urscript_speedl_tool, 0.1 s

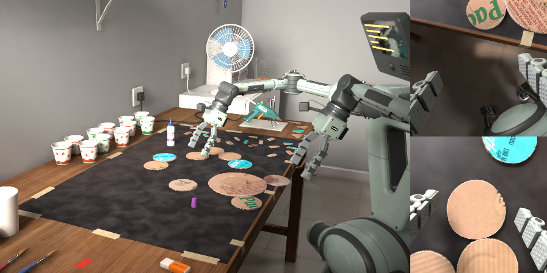R -17 481 1440, -44 88 -20, -42 0 91, 100. L 261 390 1033, -47 88 -2, -5 0 100, 100. Camera 508, 1 29 96, 100 -2 0

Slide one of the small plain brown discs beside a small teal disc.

speedl(in_tool([-0.007, -0.002, 0.010, 0.00, 0.00, 0.00]), a=5) # right
rq_move(35) # right
speedl(in_tool([0.000, 0.000, 0.000, 0.00, 0.00, 0.00]), a=5) # left
rq_move(36) # left
